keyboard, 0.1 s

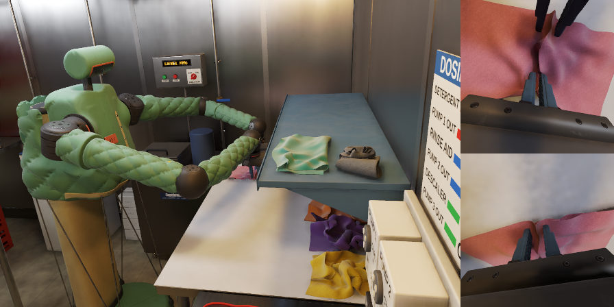R 66 730 1665, 4 97 24, -98 0 18, 21. L 84 729 1756, -7 92 -38, -98 0 18, 8. Base. Camera 1646, -3 34 94, 100 8 0

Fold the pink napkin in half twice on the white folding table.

R> r1 s1 z4 L> d1 r1 z8
